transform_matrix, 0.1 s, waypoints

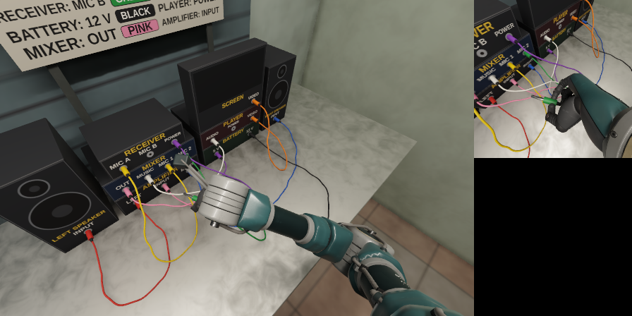R 427 78 152, 4 56 -83, 84 -46 -27, 2, tips 18 33 106, 19 56 108, 7 44 63, -10 41 57, -22 41 51. Base. Camera 131 -6 651, 67 -3 -74, -5 -100 0
matrix: 0.533 0.845 0.044 0.427 0.687 -0.463 0.560 0.078 0.494 -0.268 -0.827 0.152; gripper: 0.002; thumb: 0.018 0.033 0.106; index: 0.019 0.056 0.108; middle: 0.007 0.044 0.063; ring: -0.010 0.041 0.057; little: -0.022 0.041 0.051
base: 0.000 0.000 0.000

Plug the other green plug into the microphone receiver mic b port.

matrix: 0.622 0.710 0.331 0.483 0.599 -0.704 0.383 0.155 0.504 -0.040 -0.863 0.184; gripper: 0.000; thumb: 0.019 0.046 0.099; index: 0.021 0.041 0.098; ring: -0.010 0.042 0.056; little: -0.021 0.041 0.051
